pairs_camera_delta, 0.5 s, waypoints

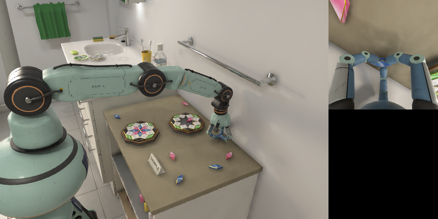R 269 135 1181, 11 84 54, -59 -38 71, 21, tips 0 -20 133, 14 7 131, -17 11 133. Base. Camera 732, -1 -86 -51

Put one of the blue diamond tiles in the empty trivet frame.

position x=-55 y=-57 z=+35 rotation rx=-1.3 ry=-11.7 rz=-4.0 grip=-15 thumb thumb_x=+0 thumb_y=+5 thumb_z=-3 index index_x=-6 index_y=-1 index_z=-3 middle middle_x=+9 middle_y=-6 middle_z=-5 | base forward=+0 left=+0 turn_left=+0.0
